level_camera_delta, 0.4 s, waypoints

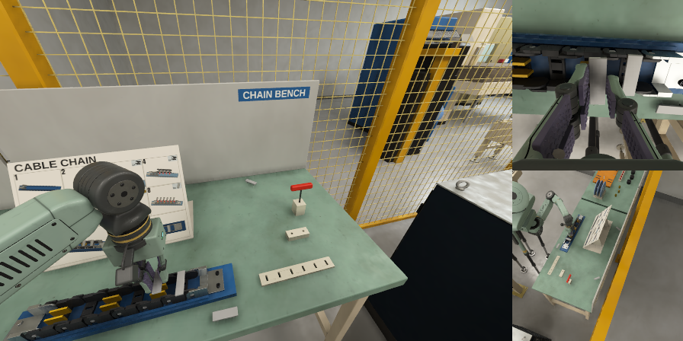R -221 416 231, 0 100 0, 96 0 29, 17. Base. Head -20 31. Camera 502, 0 52 85, 100 0 0

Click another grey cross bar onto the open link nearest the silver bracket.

R494513497500506500491 B500500500
